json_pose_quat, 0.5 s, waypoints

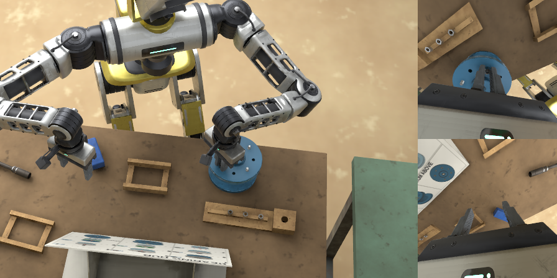R 362 -294 961, 0 0 -100, -72 -70 0, 65. L 409 87 897, 0 0 -100, -92 -40 0, 12. Base. Camera 1249 -288 2466, -50 20 -84, 28 96 6
{"right": {"position": [0.362, -0.294, 0.961], "rotation": [0.001, 0.922, -0.388, -0.001], "gripper": 0.065}, "left": {"position": [0.409, 0.087, 0.897], "rotation": [0.001, 0.837, -0.547, 0.002], "gripper": 0.012}, "base": [0.000, 0.000, 0.000]}

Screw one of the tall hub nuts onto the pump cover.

{"left": {"position": [0.409, 0.088, 0.897], "rotation": [0.002, 0.556, -0.831, 0.001], "gripper": 0.009}}
